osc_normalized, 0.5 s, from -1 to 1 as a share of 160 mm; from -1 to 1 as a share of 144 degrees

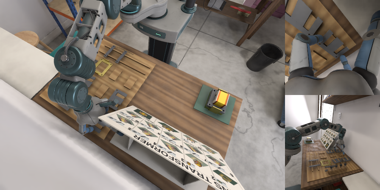R 721 95 40, 0 0 -100, 100 -1 0, 83, tips 0 -51 157, 124 0 138, 0 51 157, -124 0 138. Base. Camera 758 335 617, -37 -21 -91, -51 86 1

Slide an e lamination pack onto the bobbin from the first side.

[0.002, 0.001, -0.025, 0.000, 0.000, 0.000, 0.20, 0.000, 0.072, -0.001, 0.000, 0.000, 0.000, 0.000, -0.076, 0.000, 0.000, 0.000, 0.000, 0.000, 0.000, 0.000]
